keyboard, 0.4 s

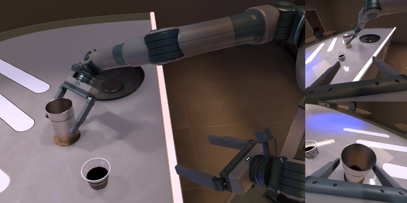R -350 705 775, -48 60 -64, -80 0 60, 128. L 102 575 499, -65 42 63, 69 0 72, 128. Camera 790, -2 62 78, 100 3 0

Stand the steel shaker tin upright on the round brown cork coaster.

R> d31 r51 w41
